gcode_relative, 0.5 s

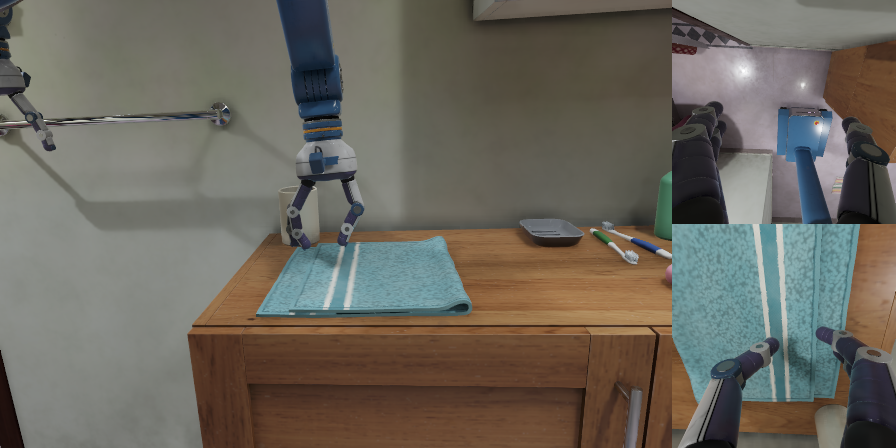R 558 -368 65, -9 -6 -99, 0 100 -6, 50, tips 0 -14 148, 12 43 147, -12 64 147. L 659 225 220, 0 0 -100, 0 -100 0, 126, tips 0 75 145, 12 -74 147, -12 -74 147. Camera -153 -452 267, 96 11 -25, 10 -99 -5

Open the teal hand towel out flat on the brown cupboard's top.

T1 G91 G1 X0.7 Y-0.7 Z-23.4 A0.0 B0.0 C0.0 S43.9
T1 M100 (thumb) 0.0 1.0 -0.7
